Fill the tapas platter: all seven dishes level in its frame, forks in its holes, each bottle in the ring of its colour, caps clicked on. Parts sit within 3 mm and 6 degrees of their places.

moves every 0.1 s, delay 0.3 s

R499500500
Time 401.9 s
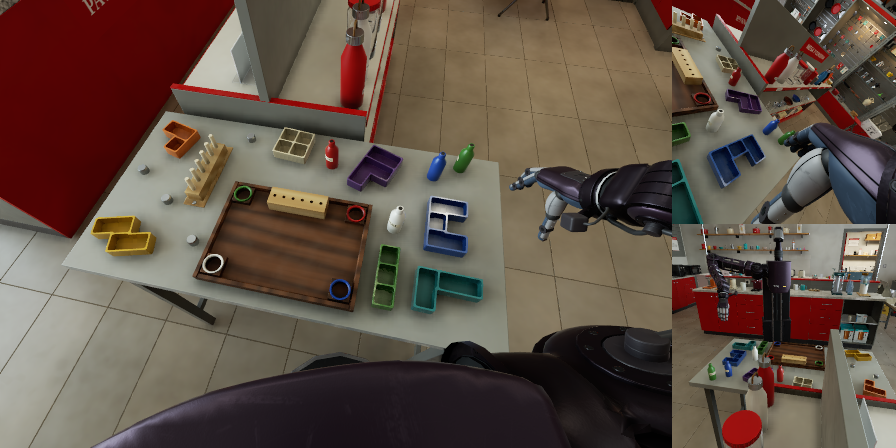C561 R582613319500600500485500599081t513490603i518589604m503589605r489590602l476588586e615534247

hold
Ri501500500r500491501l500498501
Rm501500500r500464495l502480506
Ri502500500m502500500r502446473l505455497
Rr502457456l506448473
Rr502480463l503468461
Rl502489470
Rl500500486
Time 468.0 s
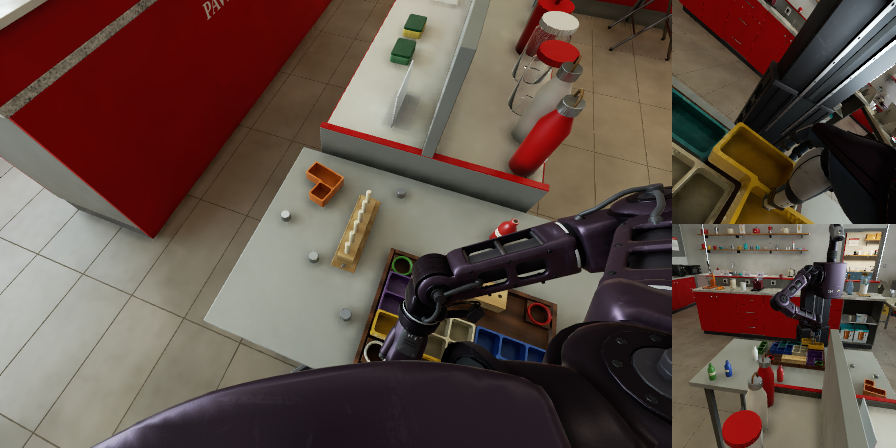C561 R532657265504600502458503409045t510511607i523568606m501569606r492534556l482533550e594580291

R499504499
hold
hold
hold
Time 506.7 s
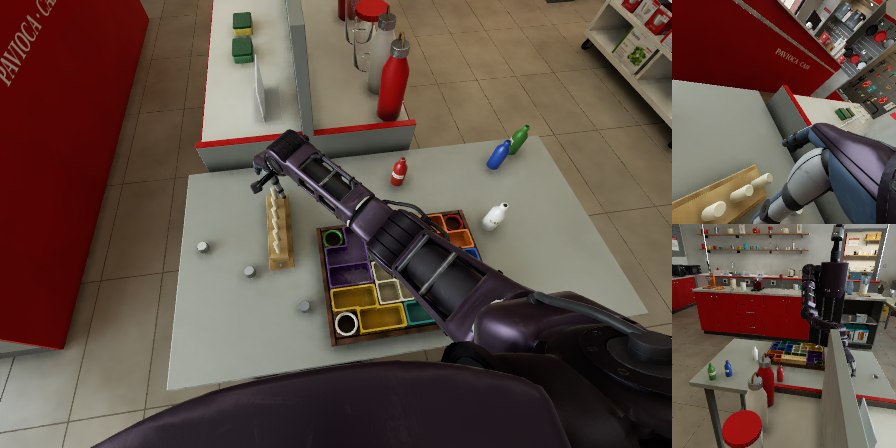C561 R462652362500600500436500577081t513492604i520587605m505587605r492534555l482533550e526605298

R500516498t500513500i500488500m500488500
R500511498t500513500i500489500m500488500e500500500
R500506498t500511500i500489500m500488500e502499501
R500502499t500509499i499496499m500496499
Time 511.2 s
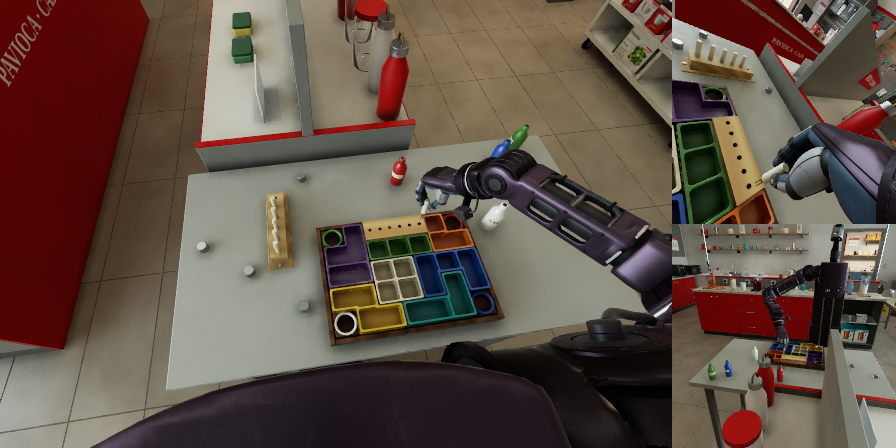C561 R551644341499600497437502577005t513531604i520549605m505548605r491535547l482535543e603586271

R499509498
R499509499
R499508500
R499505500
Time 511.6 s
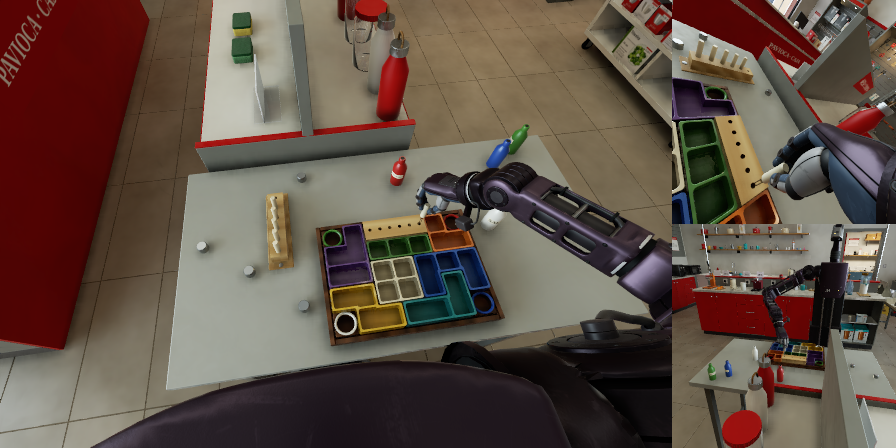C561 R551646340496600501437497577005t513531604i520549605m505548605r491535547l482535543e604586269

hold
hold
hold
R499502500t500510497r500501500
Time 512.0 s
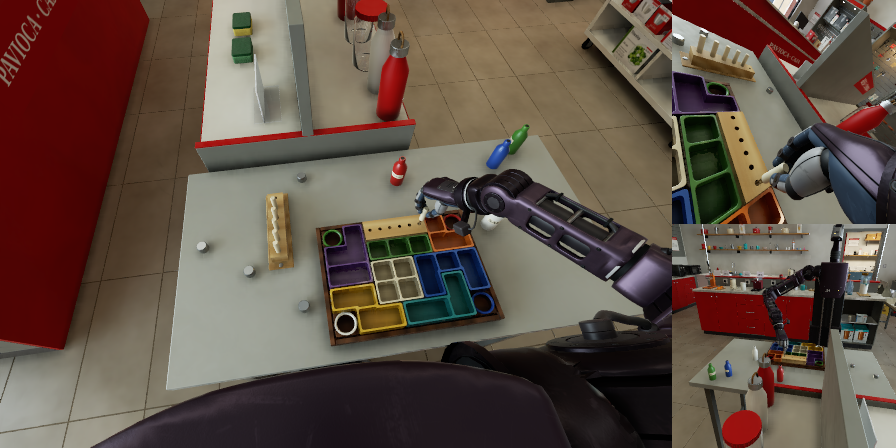C561 R551650340496600502437496577005t513531604i520549605m505548605r491535547l482535543e603588269

R499506500
R499510499
R499513499
R499512499
R498509500
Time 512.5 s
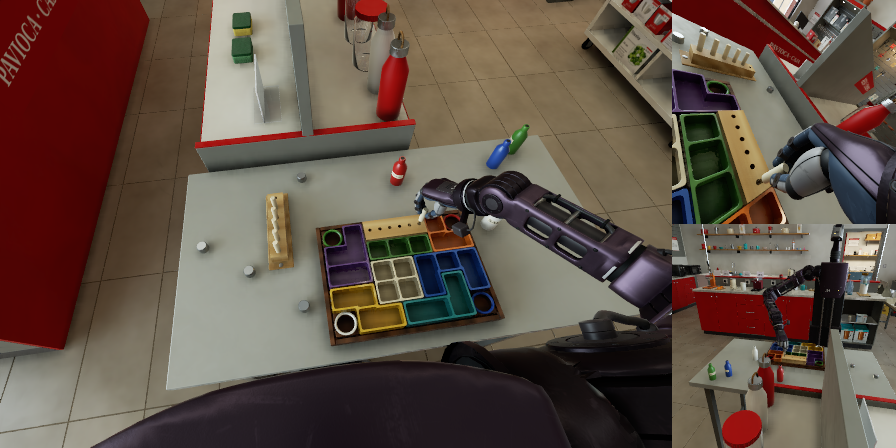C561 R551651340496600502437496577005t513531604i520549605m505548605r491536547l482535543e603589269

R499505500
hold
hold
Rt500507498i499496499m500496499
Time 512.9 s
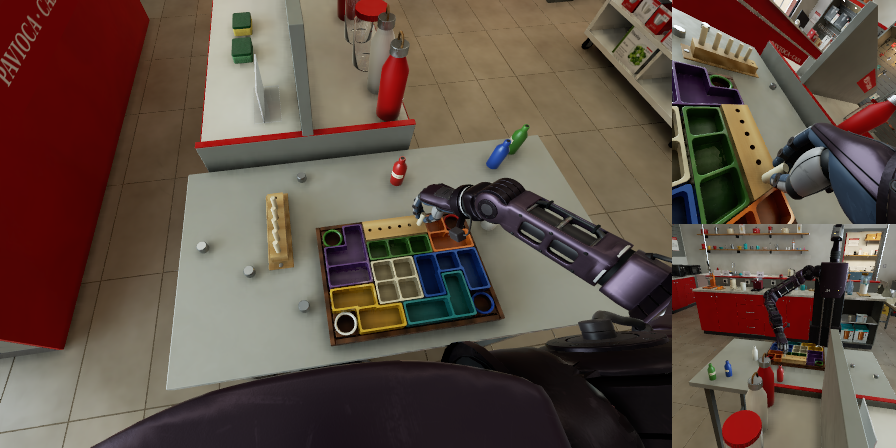C561 R551655340496600502437496577005t513531604i520549605m505548605r491536547l482535543e601591269

Rt500503499i500499499m500499499
Rt500499500i500501500m500501500
Rt500497500i500503500m500503500
Rt500495500i500505500m500505500
Rt500489500i500510500m500510500r500500501l500499501
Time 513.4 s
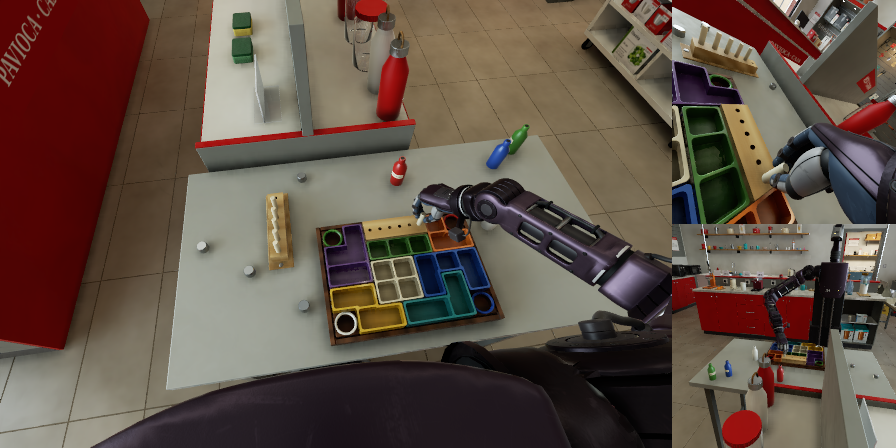C561 R551655340496600502437496577006t513531604i520550605m505548605r491536547l482535543e601591269

Rt500492500i500507500r500498505l500498505
Ri500503500r500499504l500499503
hold
Rr500499503l501500501
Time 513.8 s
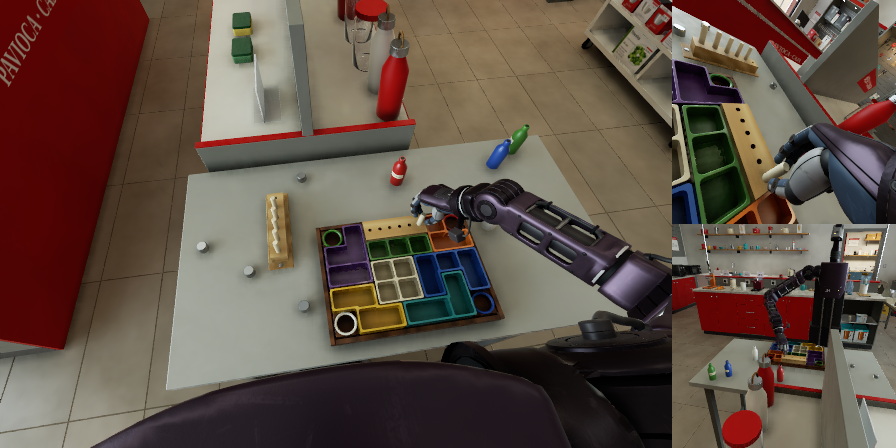C561 R551656340496600502437496577024t513521604i520558605m505557605r491535549l482534544e601591269

R499498500
R499492500r500499503
R498484500l500500501
R493475500l500500501
R485470502r500500501l500500501
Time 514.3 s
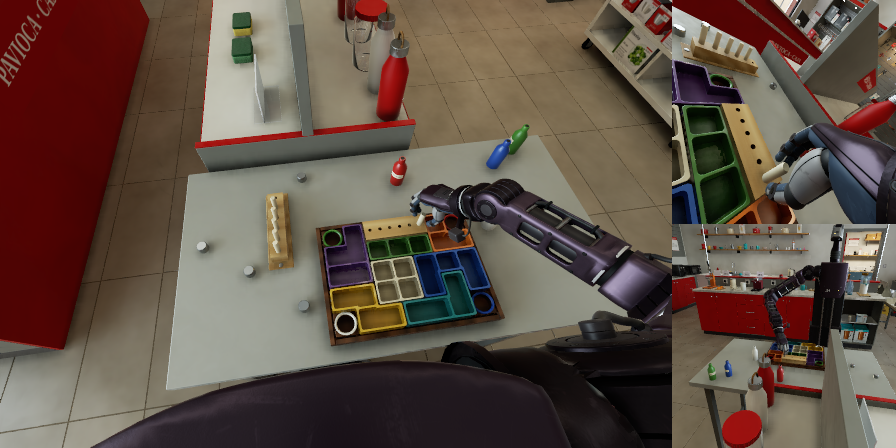C561 R551655340496600502437496577026t512520604i520558605m505559605r491533554l482533547e601591269

R467476505l500500501
R450488507l500500501
R436497509499500499500l500500501
R431499511
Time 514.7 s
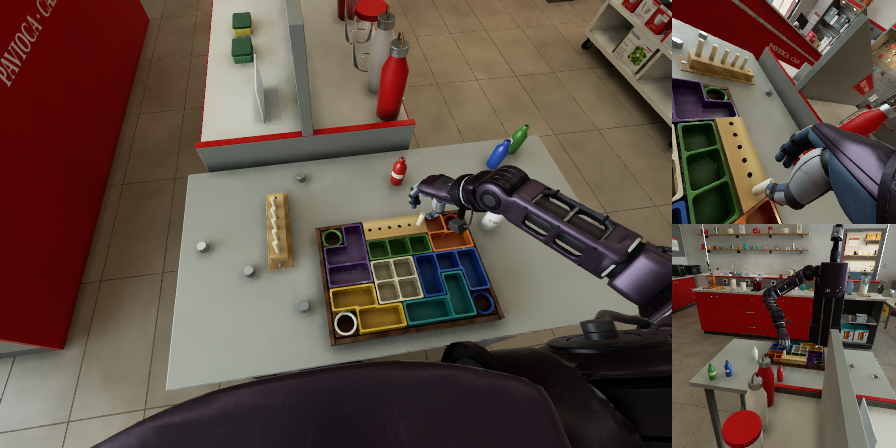C561 R547646341496600502437496577026t512520604i520558605m505559605r491533555l482533548e602588270

R429499511
R430500510500500499500l501500501
R429500510
R430499510500500499500
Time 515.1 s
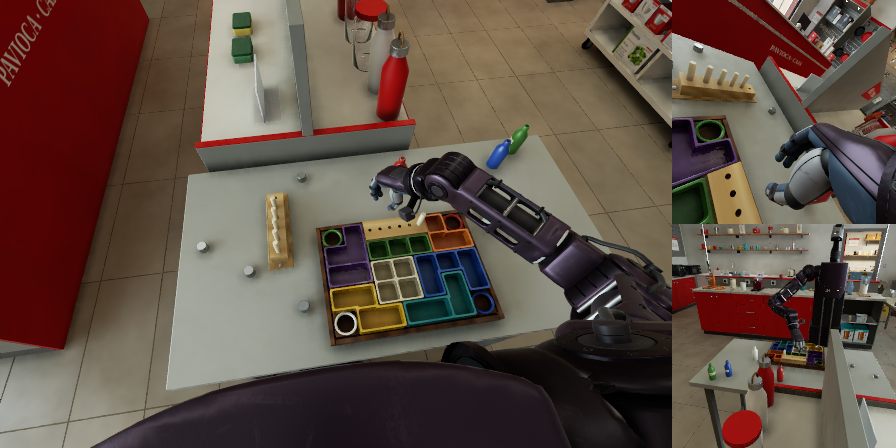C561 R524645344497600501437498577026t512520604i520558605m505559605r491533555l482533549e590599278

R429499510
R430500510500500499500
R430502510
R433506509500500499500
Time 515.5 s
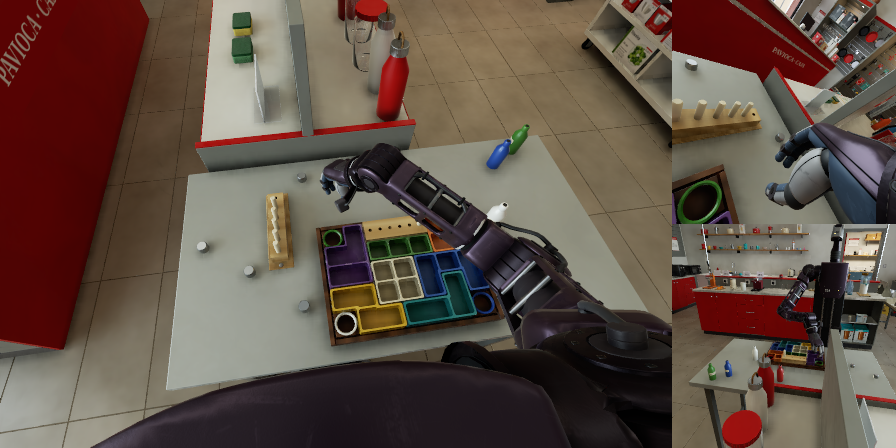C561 R494645349499600500437499577026t512520604i520558605m505559605r492533556l482533550e562609290

R443514507
R457522505
R476527503501500500500
R490528501
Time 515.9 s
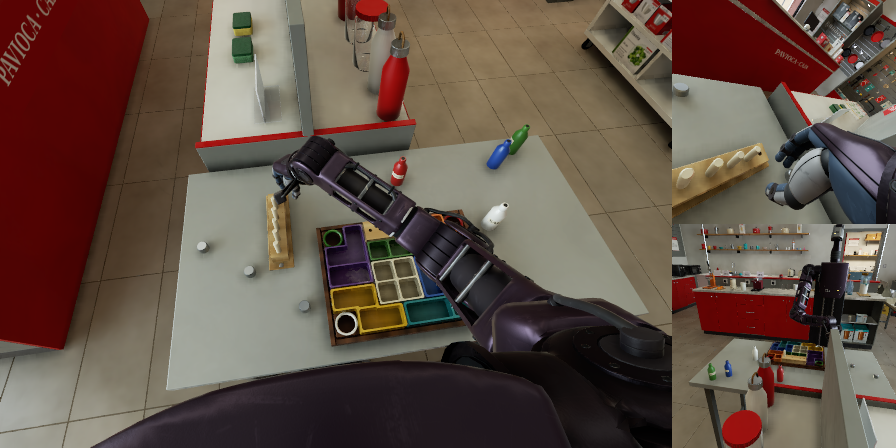C561 R472646352500600499436500577026t513520604i520558605m505559605r492533556l482533550e544609296

R499522499
R501514499
R500506499
hold
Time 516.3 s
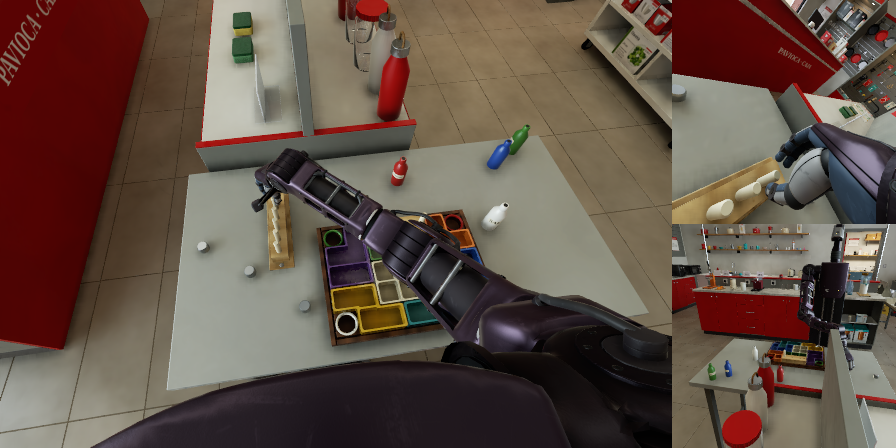C561 R463657354500600500436500577026t512520604i520558605m505559605r492533556l482533550e531609295

hold
R500500499
hold
hold
Rt500505500i500496500m500496500
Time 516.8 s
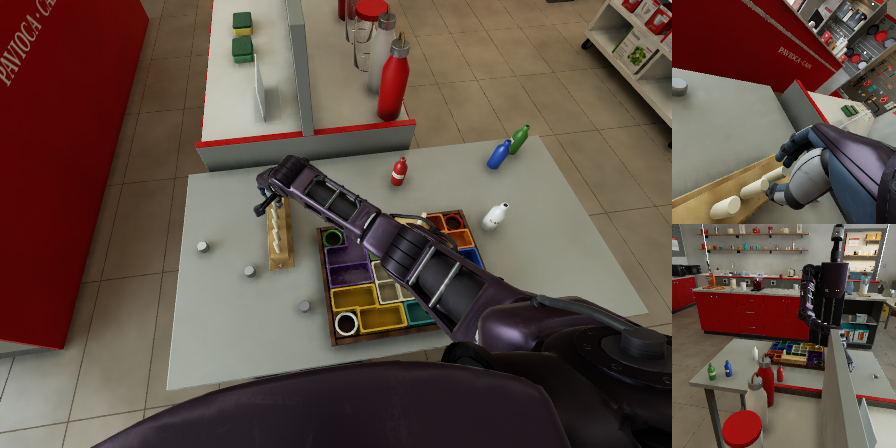C561 R463659354500600500436500577026t512520604i520558605m505559605r492533556l482533550e531609295

hold
Rt500505500
Rt500504500i500496500m500496500
Rt500504500m500496500
Rt500504500i500496500m500496500
Rt500504500i500496500m500496500
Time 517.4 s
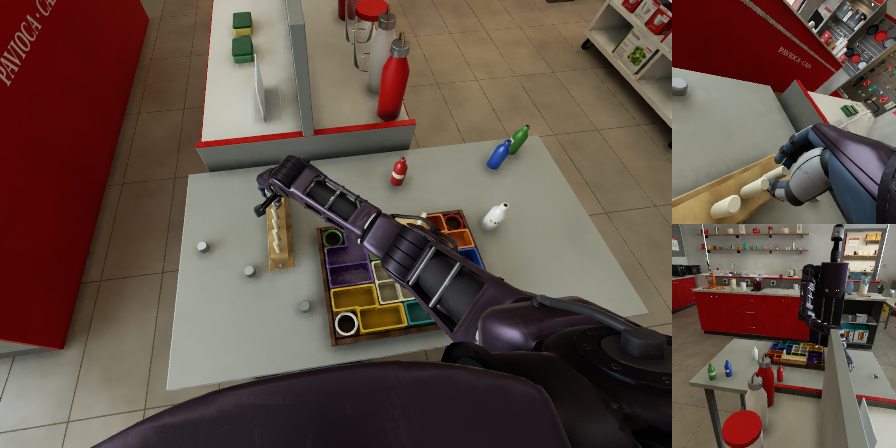C561 R463659354500600500436500577017t513525604i520554605m505555605r492533556l482533550e531609295

Rt500504500i500496500m500496500
Rt500504500i500496500m500496500
Rt500501500i500498500m500501500
Rt500506498i499499499m500499499l500500499
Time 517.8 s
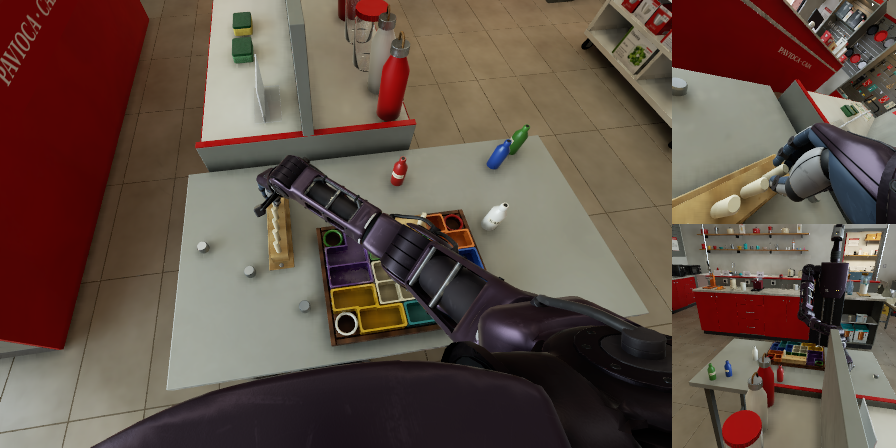C561 R463659354500600500437500577008t513529605i520550605m505551605r492533556l482533550e531609295

Rt501510496i499497498m500497498r500500498l500500498
R499499499t501511496m500495498
R499492499t501507498m500496499r500500497l501500498
R500482499l501500498
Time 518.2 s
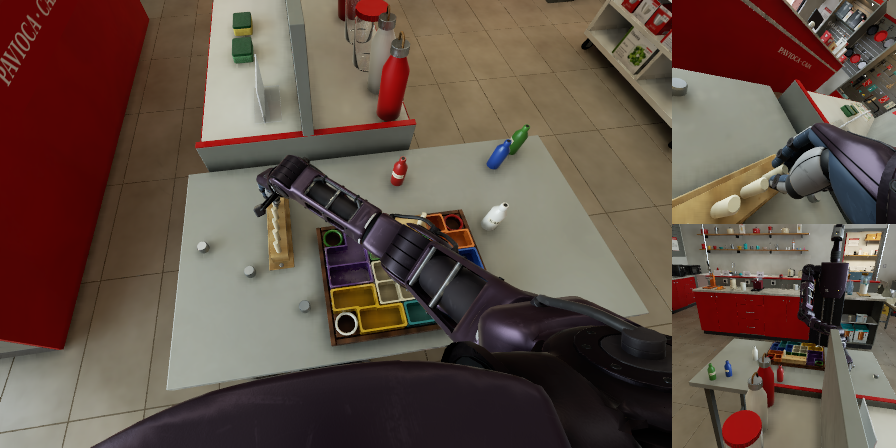C561 R463659354500600500436500577007t513530605i520549605m505550605r492533555l482533550e531609295

R505466499m499496498r500500498
R513454498r500500498l500500498e522491511
R531455494t501508497i499496499m500496498r500500498l500500498e542489513
R550465490500500501500t501510497r500500498e558491506
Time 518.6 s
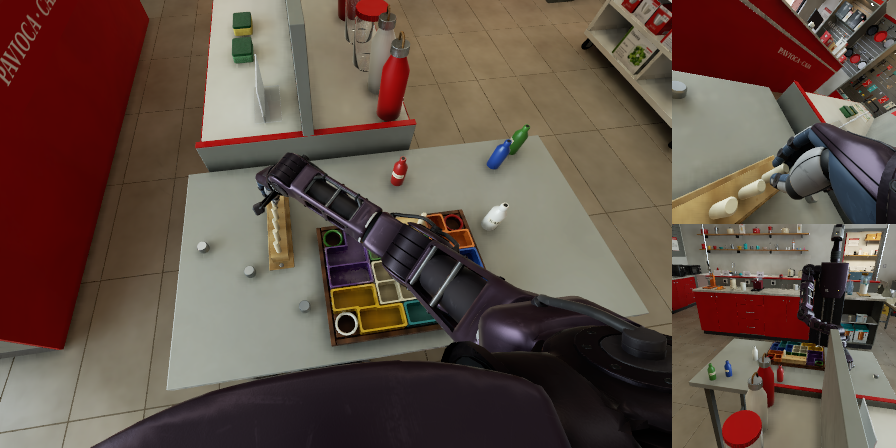C561 R463656354500600500436500577006t513531604i520549605m506550605r492533553l483533547e532609295

R565481487t501511496i499495498m500495498r500500498l500500498
R571492486500500501500t500510496i499495498r500501498
R574499486l500501499
R575500486
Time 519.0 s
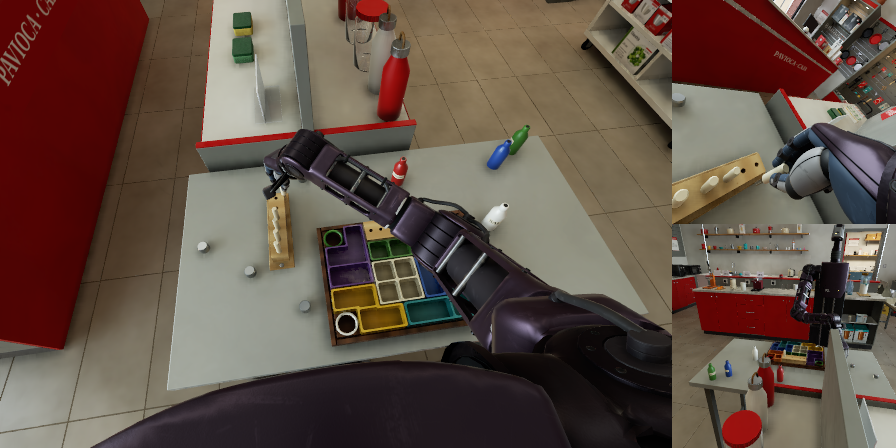C561 R477639351499600501437499577005t513531604i520549605m505549605r492533550l482533545e552606298

R573500486500500501500
R573500486r500501499l500501499
R573500486e558474465
R572501487500499501500
